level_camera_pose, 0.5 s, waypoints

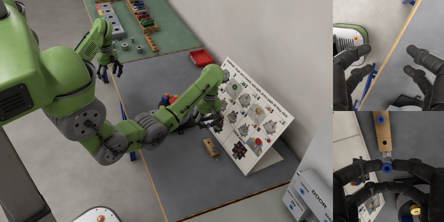R 159 903 846, 1 100 1, -97 1 -25, 10, tips 19 -14 131, 18 12 130, -18 6 129, -18 -6 130. L -275 888 1150, 0 100 0, 71 0 70, 52, tips 19 34 146, 18 -34 147, -18 -33 146, -18 34 147. Base. Camera 1012, 0 70 72, 100 1 0
R540726462501600501403501475010t500500500i500500500m500500500r500500500 L431722538500600500571500570052t500500500i500500500m500500500r500500500 B500500500

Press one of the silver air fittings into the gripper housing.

R517712473499600500418500442000t500505497i500490495m500494497r500507496
